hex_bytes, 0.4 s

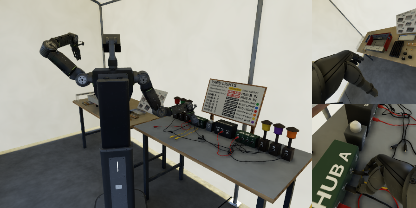R 361 711 1776, 14 82 56, 49 43 -75, 13, tips 14 21 91, 14 58 92, 6 37 62, -8 34 54, -18 34 48. L -674 135 1855, 0 100 0, 17 0 -99, 81, tips 13 10 103, 18 -89 104, 3 -90 105, -11 -90 102, -24 -88 86. Base. Camera 1570, 0 28 96, 100 0 0

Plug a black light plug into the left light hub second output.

7CF7F77E081A7D57B7D558008008008008008008008008008008008008007F2815800800800800800800000800800800800800800800800800800800800800800800800800800
